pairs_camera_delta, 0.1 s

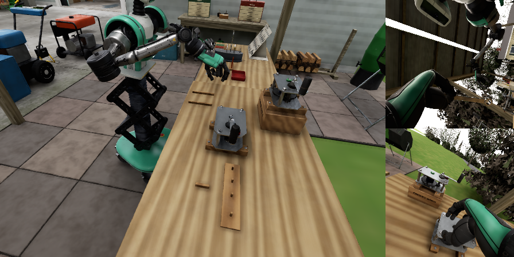R 108 -223 849, 20 69 70, 94 7 -33, 34, tips 15 23 124, 24 71 125, 6 72 125, -10 40 66, -22 39 59. L 114 -490 1215, 35 63 -69, 45 54 71, 0, tips 13 -45 123, 23 -47 123, 6 -57 127, -10 -43 56, -22 -42 51. Base. Camera 1447, 5 -78 -62

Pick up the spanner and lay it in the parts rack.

R: position x=-8 y=-30 z=+19 rotation rx=+12.2 ry=-3.9 rz=+1.1 grip=+1 thumb thumb_x=+0 thumb_y=+0 thumb_z=+0 index index_x=+0 index_y=+0 index_z=+0 middle middle_x=+0 middle_y=+0 middle_z=+0 ring ring_x=+0 ring_y=+1 ring_z=+1 little little_x=+0 little_y=+0 little_z=+0 | L: position x=+0 y=+0 z=+0 thumb thumb_x=+10 thumb_y=-16 thumb_z=-7 index index_x=-2 index_y=+7 index_z=-3 middle middle_x=-1 middle_y=+26 middle_z=-18 ring ring_x=+0 ring_y=+0 ring_z=+1 little little_x=+1 little_y=+1 little_z=+1 | base forward=+0 left=+0 turn_left=+0.0
